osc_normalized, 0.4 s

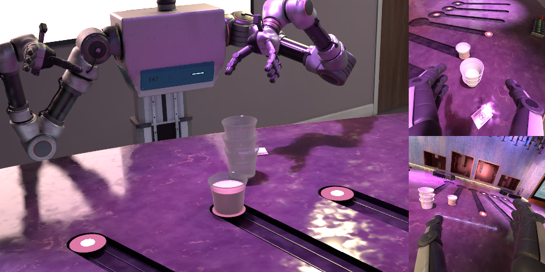R 327 -427 300, 97 21 -7, 22 -92 33, 126, tips 0 -75 145, 23 74 147, 0 74 147, -23 74 147. L 555 73 265, 51 -64 -58, -80 -60 -4, 111, tips 0 65 145, 23 -64 147, 0 -64 147, -23 -64 147. Camera 2099 -623 673, -89 32 -33, 35 93 -5

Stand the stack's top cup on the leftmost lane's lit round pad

[0.000, 0.000, 0.000, 0.000, 0.000, 0.000, -1.00, 0.000, 0.000, 0.000, 0.000, 0.000, 0.000, 0.000, 0.000, 0.000, 0.000, 0.000, 0.000, 0.173, -0.153, -0.112, 0.187, 0.273, 0.303, -0.77, 0.000, 0.000, 0.000, 0.000, 0.000, 0.000, 0.000, 0.000, 0.000, 0.000, 0.000, 0.000]
